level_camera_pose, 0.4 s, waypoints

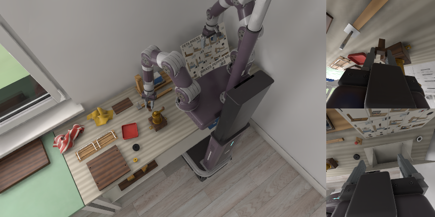R 234 995 1076, 0 100 0, 82 0 57, 94. L -191 1260 753, -9 94 -33, 96 0 -27, 33. Base. Camera 1345, -6 86 50, 100 7 0
R559749519500600500582500557094 L452815438491594467596500473033 B500500500

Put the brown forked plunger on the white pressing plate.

L454793470480595475579500438021
